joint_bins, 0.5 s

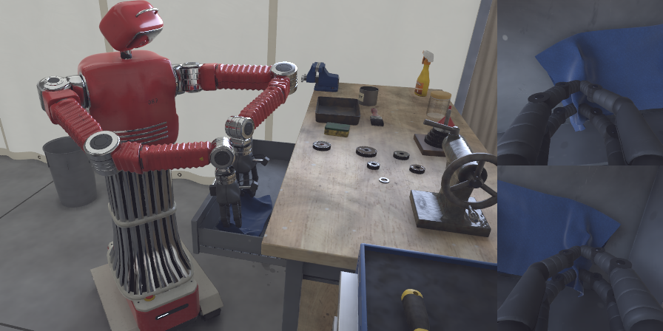R joints 81 -6 -77 59 68 -87 95, 585 124 51, 7 10 -99, 84 -55 0, 0, tips 18 -4 148, 18 6 149, -18 4 146, -18 -13 147. L joints 103 54 -111 121 -103 76 14, 459 252 57, 10 7 -99, 57 -82 0, 0, tips 18 5 147, 18 -5 148, -18 -10 147, -18 5 148. Torso joints 330. Camera 1447 -352 744, -76 47 -45, 52 85 1

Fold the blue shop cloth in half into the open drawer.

121 121 124 122 122 135 130 0 128 128 128 128 128 128 128 128 128 128 128 128 128 136 127 133 126 128 126 0 128 128 128 128 128 128 128 128 128 128 128 128 128
